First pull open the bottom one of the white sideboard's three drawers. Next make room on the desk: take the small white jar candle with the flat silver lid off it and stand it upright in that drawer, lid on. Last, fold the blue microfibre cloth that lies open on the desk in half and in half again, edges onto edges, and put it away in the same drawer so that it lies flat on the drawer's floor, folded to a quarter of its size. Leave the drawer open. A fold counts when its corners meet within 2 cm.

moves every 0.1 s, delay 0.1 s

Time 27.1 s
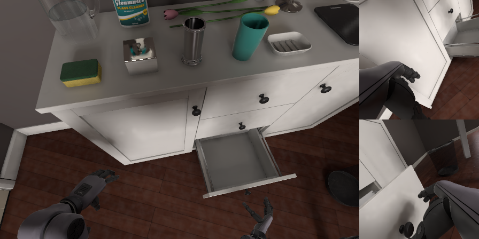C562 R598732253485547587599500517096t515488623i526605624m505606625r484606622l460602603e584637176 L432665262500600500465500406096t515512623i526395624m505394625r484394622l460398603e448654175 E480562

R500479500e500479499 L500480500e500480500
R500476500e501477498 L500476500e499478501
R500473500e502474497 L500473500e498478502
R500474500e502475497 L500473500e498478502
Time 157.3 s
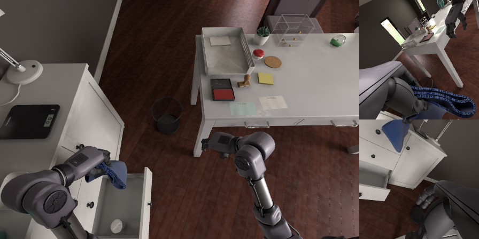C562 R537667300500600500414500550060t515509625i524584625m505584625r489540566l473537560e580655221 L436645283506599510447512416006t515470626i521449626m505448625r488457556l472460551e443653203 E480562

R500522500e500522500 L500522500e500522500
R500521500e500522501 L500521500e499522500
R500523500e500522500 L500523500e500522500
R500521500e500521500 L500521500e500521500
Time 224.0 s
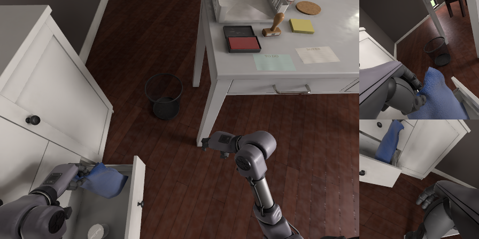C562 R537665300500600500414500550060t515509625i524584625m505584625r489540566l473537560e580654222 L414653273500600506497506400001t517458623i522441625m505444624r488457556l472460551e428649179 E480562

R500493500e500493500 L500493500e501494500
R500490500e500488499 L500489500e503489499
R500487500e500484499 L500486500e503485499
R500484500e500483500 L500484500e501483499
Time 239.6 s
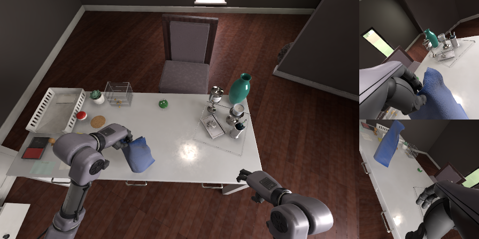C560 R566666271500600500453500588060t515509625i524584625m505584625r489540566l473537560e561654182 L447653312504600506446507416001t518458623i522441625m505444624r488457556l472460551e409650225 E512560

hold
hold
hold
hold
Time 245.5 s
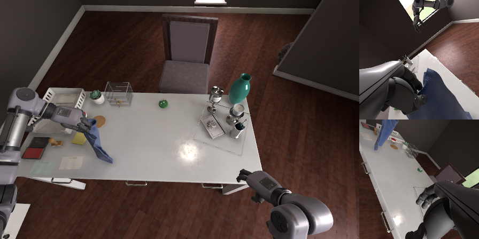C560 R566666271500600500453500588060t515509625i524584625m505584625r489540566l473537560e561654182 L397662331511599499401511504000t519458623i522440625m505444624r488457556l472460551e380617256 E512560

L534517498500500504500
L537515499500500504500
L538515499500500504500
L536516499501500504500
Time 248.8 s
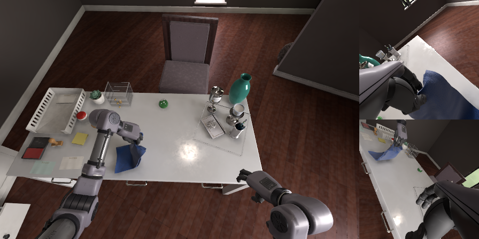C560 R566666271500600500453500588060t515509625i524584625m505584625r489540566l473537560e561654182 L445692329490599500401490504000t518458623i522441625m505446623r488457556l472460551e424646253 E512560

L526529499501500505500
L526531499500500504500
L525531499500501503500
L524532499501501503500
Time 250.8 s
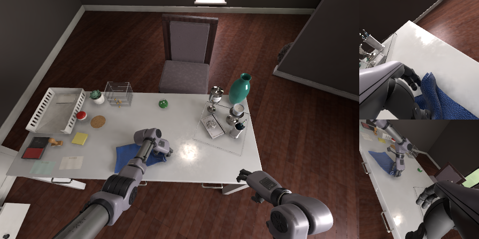C560 R566666271500600500453500588060t515509625i524584625m505584625r489540566l473537560e561654182 L475736327486599501401486504051t515486624i523420625m505420625r489460566l473463559e454640265 E512560

L503500500
L503499500
L502495500499500499500
L502491500
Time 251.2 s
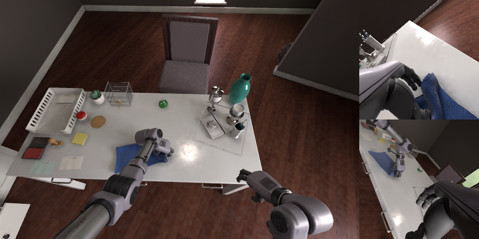C560 R566666271500600500453500588060t515509625i524584625m505584625r489540566l473537560e561654182 L477735328486599501401486504050t515486624i523421625m505420625r489460566l473463560e454639265 E512560

L502484500500500497500
L502478499500499496500
L498473495500497496500
L494470491500495496500
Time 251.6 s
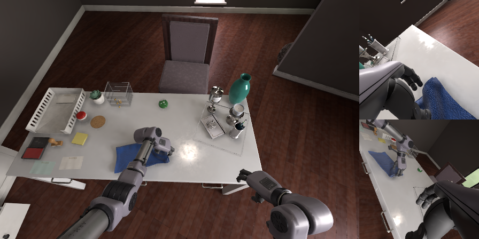C560 R566666271500600500453500588060t515509625i524584625m505584625r489540566l473537560e561654182 L478731328489599501401489504050t515485624i523421625m505420625r489460566l473463560e453643260 E512560

L487468481500490497500
L482464473500486497500
L478463467500483497500
L477463466500481497500
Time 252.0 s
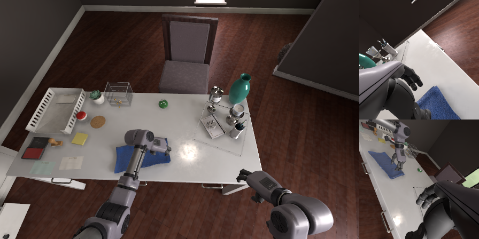C560 R566666271500600500453500588060t515509625i524584625m505584625r489540566l473537560e561654182 L473715321494600500401494490050t515485624i523421625m505420625r489460566l473463560e446651243 E512560

L477463466500481498500
L476463465500481498500
L477464467500481498500
L479467470499483498500
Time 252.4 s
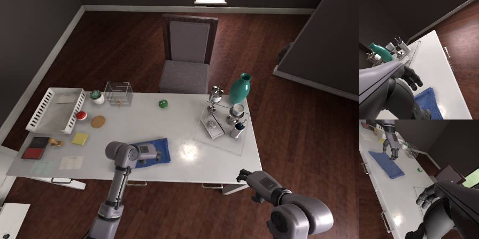C560 R566666271500600500453500588060t515509625i524584625m505584625r489540566l473537560e561654182 L465702308497600500405497468050t515485624i523421625m505420625r489460566l473463560e435656221 E512560

L485474477499487498500
L489483484500491498500
L495492492
hold
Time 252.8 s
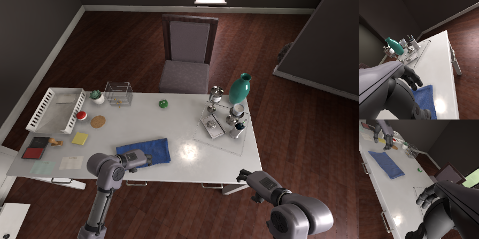C560 R566666271500600500453500588060t515509625i524584625m505584625r489540566l473537560e561654182 L457689297500600500415500447050t515485624i523421625m505420625r489460566l473463560e425654207 E512560

L500499500
hold
B500501501
B504505509
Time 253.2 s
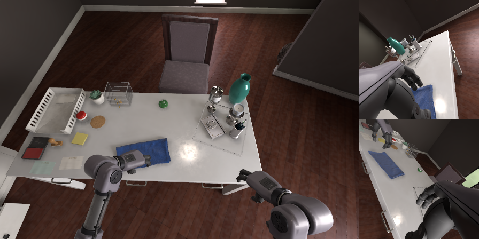C560 R566666271500600500453500588060t515509625i524584625m505584625r489540566l473537560e561654182 L456688296500600500416500446050t515485624i523421625m505420625r489460566l473463560e424654207 E512560

B511513524
L499500502 B518522541
B524530555
B528535565
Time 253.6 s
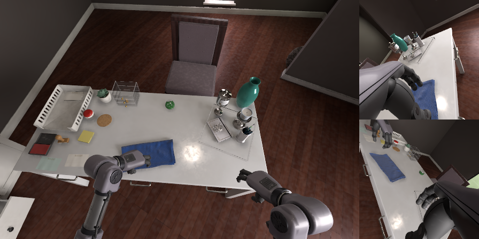C560 R566665271500600500453500588060t515509625i524584625m505584625r489540566l473537560e561654182 L457688296500600500416500446050t515485624i523421625m505420625r489460566l473463560e424654207 E512560

B530538571
B530539571
B527536566
B523530556
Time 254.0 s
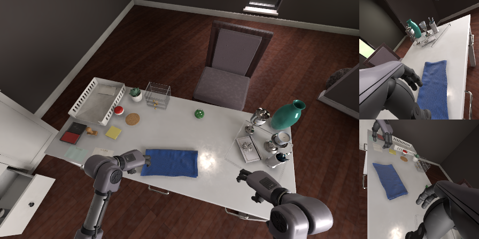C560 R566666271500600500453500588060t515509625i524584625m505584625r489540566l473537560e561654182 L457688296500600500416501446050t515485624i523421625m505420625r489460566l473463560e424654207 E512560

B517522542
B511513525
hold
hold
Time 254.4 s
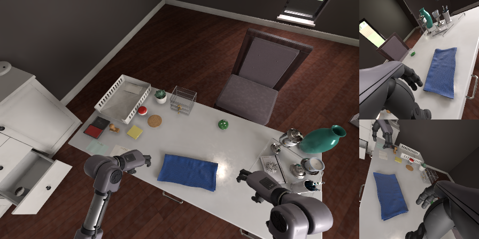C560 R566666271500600500453500588060t515509625i524584625m505584625r489540566l473537560e561654182 L456688296500600500416500446050t515485624i523421625m505420625r489460566l473463560e424654207 E512560

hold
hold
hold
hold
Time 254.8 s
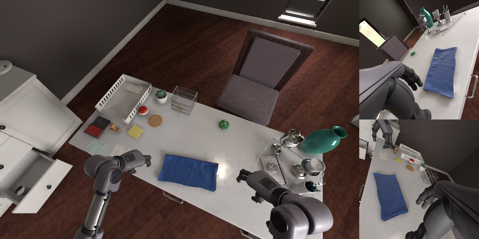C560 R566666271500600500453500588060t515509625i524584625m505584625r489540566l473537560e561654182 L457688296500600500416500446050t515485624i523421625m505420625r489460566l473463560e424654207 E512560

hold
R500501500 L500501500
R500505500e500505500 L500505500e500505500
R500512500e500513500 L500512500e500513500
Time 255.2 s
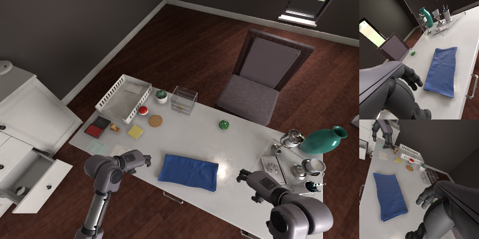C560 R566666271500600500453500588060t515509625i524584625m505584625r489540566l473537560e561654181 L457688296500600500416500446050t515485624i523421625m505420625r489460566l473463560e424654207 E512560

R500520500e500520500 L500520500e500520500
R500525500e499522499 L500525500e500522499
R500528500e498522498 L500528500e501522499
R500525500e498522499 L500525499e501522499
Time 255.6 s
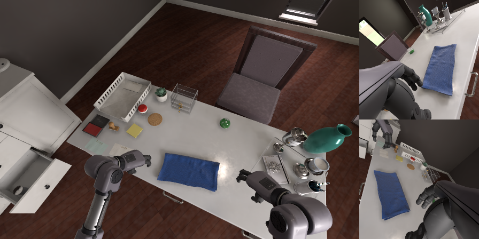C560 R566666271500600500453500588060t515509625i524584625m505584625r489540566l473537560e561654181 L457689296500600500416500446050t515485624i523421625m505420625r489460566l473463560e424654207 E512560

R500522500e500522500 L500522500e500522500
R500520500e500522500 L500520500e500522500
R500522500e500522500 L500522500e500522500
R500522500e500522500 L500522500e500522500
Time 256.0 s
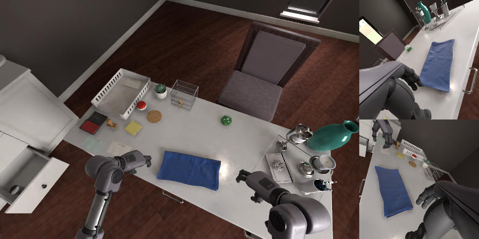C560 R566667271500600500453500588060t515509625i524584625m505584625r489540566l473537560e561654181 L457690296500600500416500446050t515485624i523421625m505420625r489460566l473463560e424654206 E512560

R500521500e500522500 L500521500e500522500
R500520500e500521500 L500520500e500521500
R500521500e500521500 L500521500e500521500
R500519500e501521501 L500519500e499521500
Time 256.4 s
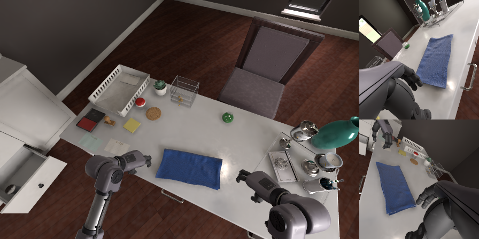C560 R566667271500600500453500588060t515509625i524584625m505584625r489540566l473537560e561654181 L457690296500600500416500446050t515485624i523421625m505420625r489460566l473463560e424654206 E512560

R500513500e502520503 L500514500e498520501
R500506500e502512503 Le499512501
hold
hold
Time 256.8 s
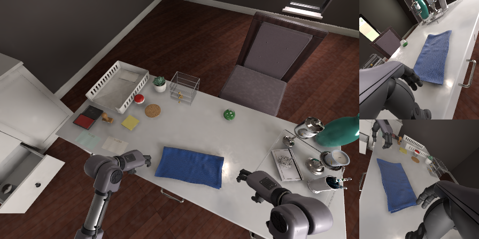C560 R566665271500600500453500588060t515509625i524584625m505584625r489540566l473537560e561654182 L457688296500600500416500446050t515485624i523421625m505420625r489460566l473463560e424654207 E512560

hold
L500501500
hold
L500501501502502500500
L501502502506504500500
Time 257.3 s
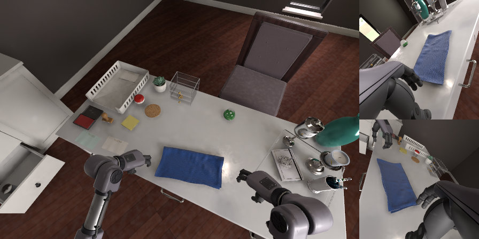C560 R566665271500600500453500588060t515509625i524584625m505584625r489540566l473537560e561654182 L457688296500600500416500446050t515485624i523421625m505420625r489460566l473463560e424654207 E512560

L502504502511508501500
L504506503515511501500
L504507505517513501500
L504507505519514501500
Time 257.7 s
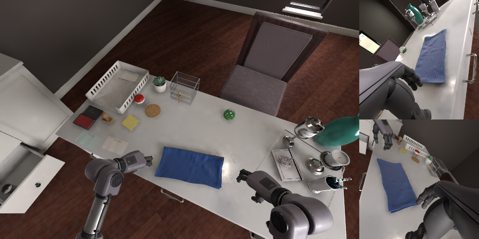C560 R566665271500600500453500588060t515509625i524584625m505584625r489540566l473537560e561654182 L458690298500599517410508458050t515485624i523421625m505420625r489460566l473463560e424653204 E512560

L503507505519514501500
L503508505519514502500
L503508506519514502500
L504508506520514501500
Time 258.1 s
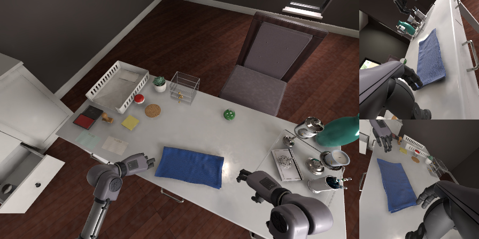C560 R566666271500600500453500588060t515509625i524584625m505584625r489540566l473537560e561654182 L459692301504591542403514480050t515485624i523421625m505420625r489460566l473463560e422652200 E512560

L503508505519514501500
L502508506519514501500
L503508506518514501500
L502507506517513501500
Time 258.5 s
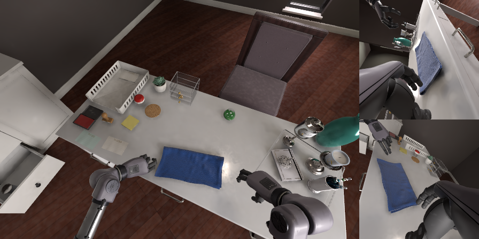C560 R566666271500600500453500588060t515509625i524584625m505584625r489540566l473537560e561654182 L461695304514576564401515504050t515485624i523421625m505420625r489460566l473463560e417651198 E512560

L502505504514510501500
L501504503510507501500
L501502502505504500500
hold
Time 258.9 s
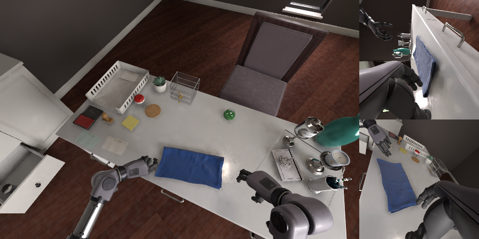C560 R566666271500600500453500588060t515509625i524584625m505584625r489540566l473537560e561654182 L462697306522564574402511519050t515485624i523421625m505420625r489460566l473463560e413650200 E512560

hold
hold
hold
hold
L503500500496501501500
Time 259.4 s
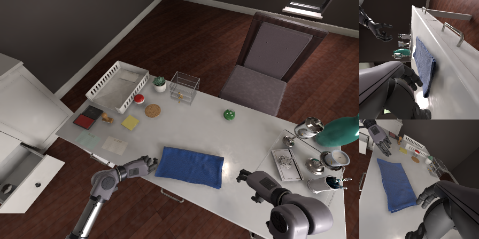C560 R566666271500600500453500588060t515509625i524584625m505584625r489540566l473537560e561654181 L462697307523563574403511520050t515485624i523421625m505420625r489460566l473463560e413650201 E512560

L507499500492501502500
L513497502486501504500
L517496503481501506500
L519495504477502507500
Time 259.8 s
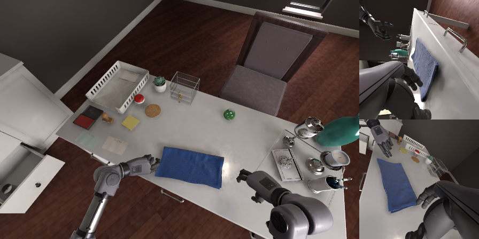C560 R566666270500600500453500588060t515509625i524584625m505584625r489540566l473537560e561654182 L466697306521574564403510520050t515485624i523421625m505420625r489460566l473463560e418652203 E512560

L520495504476502507500
L520496503475502507500
L521496503474501508500
L522496504474502508500
